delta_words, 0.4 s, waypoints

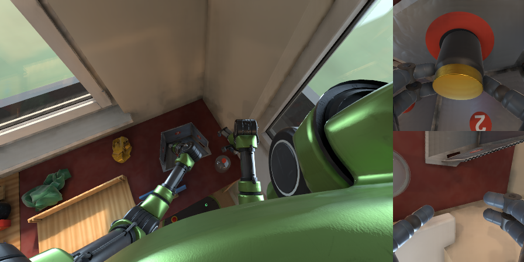R 143 797 357, -34 83 44, -47 -56 69, 60, tips 0 -39 137, 12 38 139, -12 38 139. L -78 912 369, 7 90 43, -99 0 15, 46, tips 0 33 133, 12 -33 134, -12 -28 133. Base. Camera 967, 0 89 46, 100 0 0

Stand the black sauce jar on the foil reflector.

R right 0 open 1t500500500i500500500m500500500 L left 1 down 11 near 1 tipaway 0 close 16t500493495i500509494m500503495 B500500500
